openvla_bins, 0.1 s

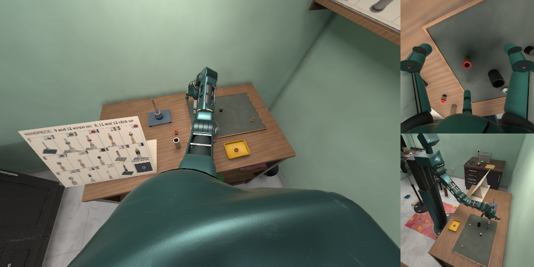R -18 -172 817, 0 51 86, 78 53 -32, 147, tips 0 -81 152, 71 41 153, -72 41 153. Base. Camera 1493, 0 -52 -86

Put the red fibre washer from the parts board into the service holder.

128 128 128 128 128 128 217 128 128 128 126 127 128 129 127 128 128 128 128
